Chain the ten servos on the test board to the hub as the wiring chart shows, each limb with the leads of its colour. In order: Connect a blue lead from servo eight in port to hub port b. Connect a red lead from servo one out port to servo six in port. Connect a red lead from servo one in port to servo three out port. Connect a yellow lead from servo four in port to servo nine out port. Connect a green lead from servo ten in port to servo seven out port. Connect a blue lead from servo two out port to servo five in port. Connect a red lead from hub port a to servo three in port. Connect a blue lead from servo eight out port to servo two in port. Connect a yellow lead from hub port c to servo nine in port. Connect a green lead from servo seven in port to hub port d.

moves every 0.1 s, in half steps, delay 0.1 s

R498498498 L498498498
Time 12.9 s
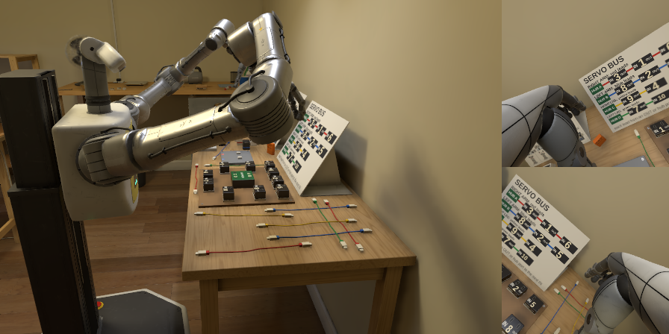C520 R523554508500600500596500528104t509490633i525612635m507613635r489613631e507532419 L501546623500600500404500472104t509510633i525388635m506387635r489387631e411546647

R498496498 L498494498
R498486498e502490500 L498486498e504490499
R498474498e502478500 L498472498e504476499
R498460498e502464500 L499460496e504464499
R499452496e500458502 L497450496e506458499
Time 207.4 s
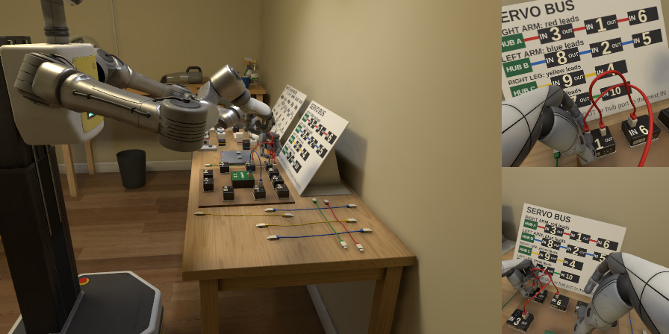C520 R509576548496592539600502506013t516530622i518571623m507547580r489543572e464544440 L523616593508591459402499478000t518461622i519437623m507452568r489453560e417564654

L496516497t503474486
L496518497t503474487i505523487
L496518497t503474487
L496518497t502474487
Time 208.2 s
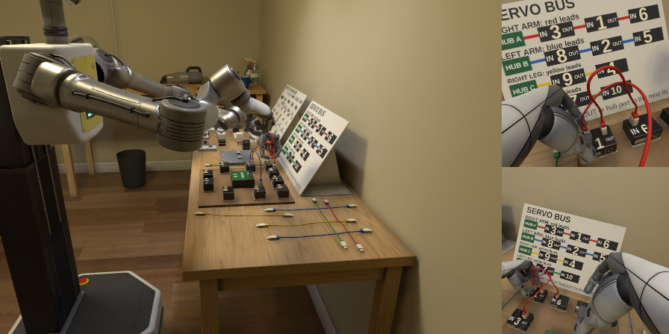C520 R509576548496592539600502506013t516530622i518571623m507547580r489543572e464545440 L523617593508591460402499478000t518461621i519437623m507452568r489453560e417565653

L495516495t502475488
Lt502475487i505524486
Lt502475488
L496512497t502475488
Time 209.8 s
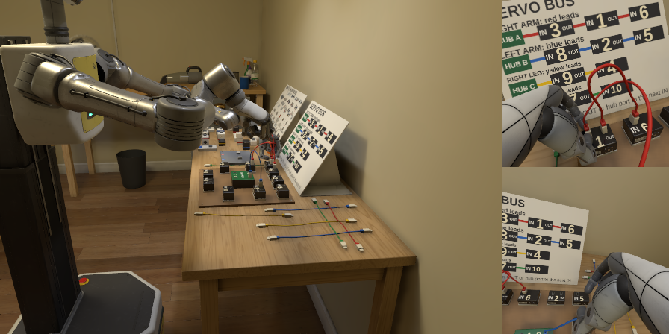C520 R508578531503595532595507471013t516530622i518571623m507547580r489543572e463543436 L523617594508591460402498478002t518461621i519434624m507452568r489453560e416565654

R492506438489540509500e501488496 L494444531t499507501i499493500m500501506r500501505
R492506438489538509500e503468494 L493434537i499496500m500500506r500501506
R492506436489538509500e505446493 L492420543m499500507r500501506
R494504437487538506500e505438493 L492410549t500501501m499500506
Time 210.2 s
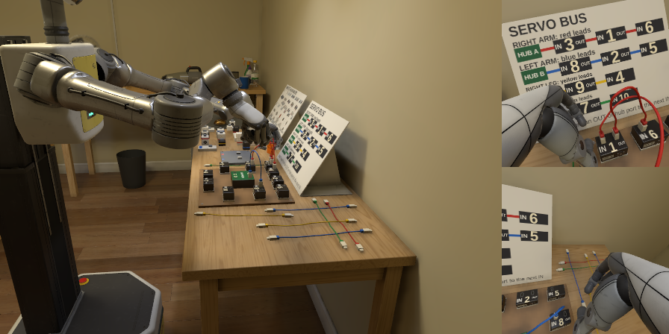C520 R507580518505597524583509445013t516530622i518571623m507547580r489543572e463540434 L522607600508591460402499478012t517469621i518428623m507453574r489455565e414558659

R494506437489540509500e504436497 L486406543r500501503
R494510437489540509500e503436496 L478412527t500501500m500500502r500501502
R494524437489538509500e502446498 L466424502500502502500t500501500
R494540439489538509500e502466502 L451438473500504502500
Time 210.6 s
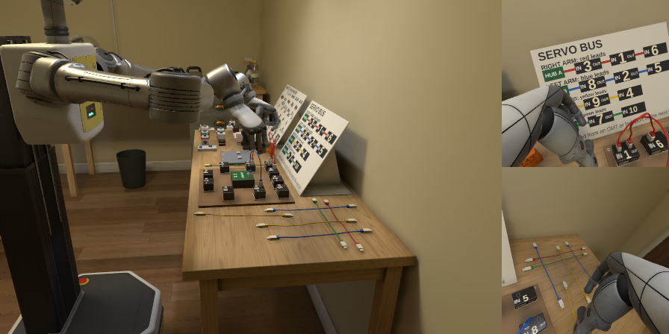C520 R506582505506599516564508424013t516530622i518571623m507547580r489543572e463527431 L519589609508591460402499478013t516470622i518428623m506453579r489456570e411545666

R495558443489538509500e505492507 L438446450498506500500t500501500i500499500
R495576445489538507500e506506513 L428456434498506500500
R495584447489536507500e506522515 L427460426500508500500t500501500
R495586445491536507500e503538508 L426458422500508500500t500501500
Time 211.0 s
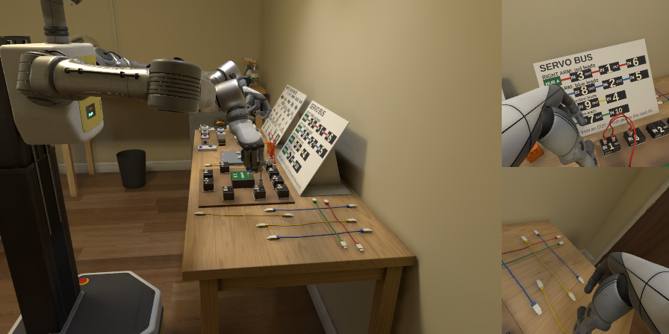C520 R505593493504600507542505409013t516530622i518571623m507547580r489543572e463524432 L507578601507591459402499481015t516471622i518427623m507453580r489457571e406540670

R495586449493530505500e501550506 L429462426
R494582455494522503500 L434468433498506502500
R496558467496514501500 L450472449
R497542477498510502500 L464480465
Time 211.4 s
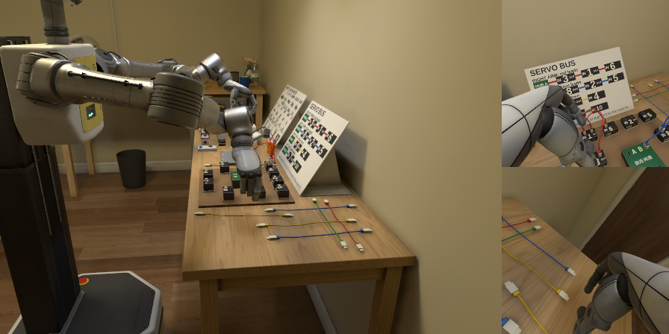C520 R504611483501600501521501402013t516530622i518571623m507547580r489543572e463532432 L494570586506591458401500485016t516472622i518427623m507453580r489457571e406538670

R497520490 L480488481500504500500
R497508496 L491494491
hold
L498500498500500502500
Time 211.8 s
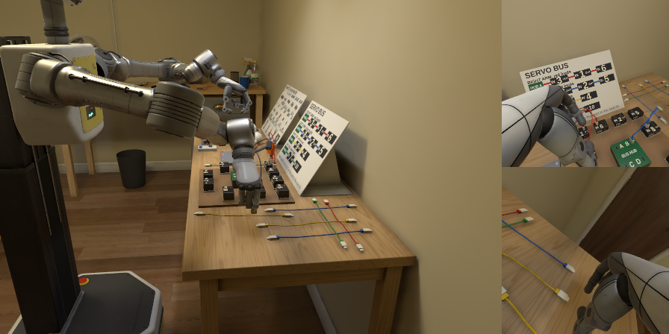C520 R504617480500600500517500401013t516530622i518571623m507547580r489543572e463535432 L489568582505591458401500487016t516472622i518427623m507453580r489457571e407537670

hold
hold
R504502497500502500500 L498498500
R511508495
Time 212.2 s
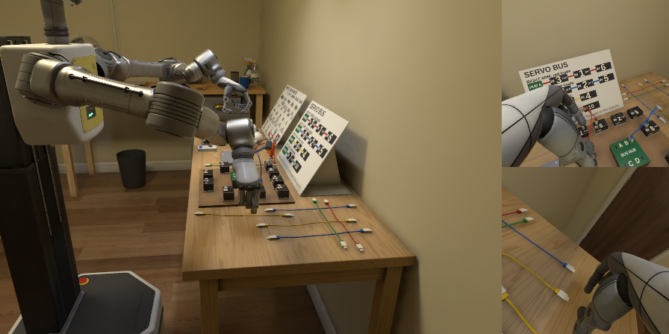C520 R504617480500600500517500401013t516530622i518571623m507547580r489543572e463535432 L489568581504591458401499487016t516472622i518427623m507453580r489457571e407537670

R521522495500504500500
R529534494500506498500
R527540495
R517540494
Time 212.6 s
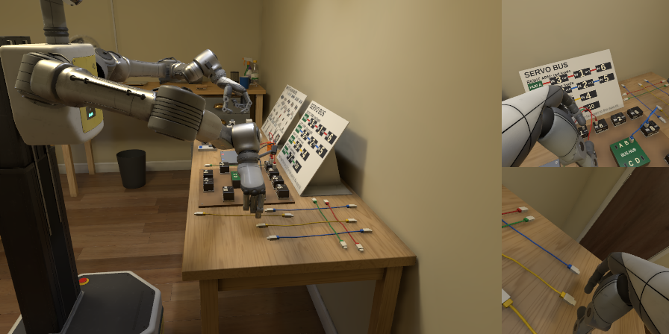C520 R508621479500600500514500401013t516530622i518571623m507547580r489543572e463538434 L489568582504591458401499487016t516472622i518427623m507453580r489457571e407537670

R506534497500502500500
R502522498
R498512500
Re503502508
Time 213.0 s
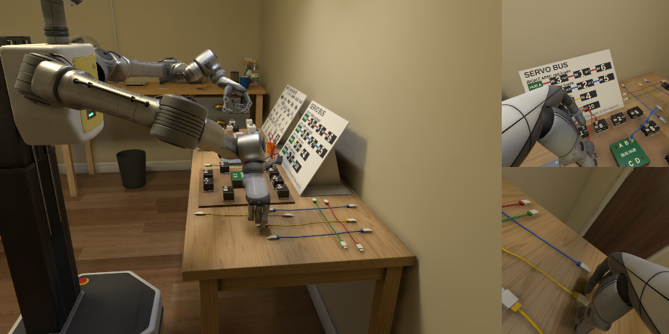C520 R511628479500600500512500401013t516530622i518571623m507547580r489543572e463543436 L489568582504591458401499487016t516472622i518427623m507453580r489457571e407537670

hold
hold
hold
hold
